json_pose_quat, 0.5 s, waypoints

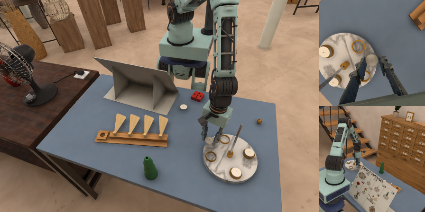R 501 262 74, 9 -4 -100, -28 -96 1, 36. Base. Camera 971 266 771, -62 -29 -73, -34 94 -9
{"arm": {"position": [0.501, 0.262, 0.074], "rotation": [0.013, 0.989, -0.142, 0.046], "gripper": 0.036}, "base": [0.000, 0.000, 0.000]}

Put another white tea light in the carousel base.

{"arm": {"position": [0.554, 0.280, 0.069], "rotation": [-0.001, 0.997, 0.040, 0.065], "gripper": 0.025}}
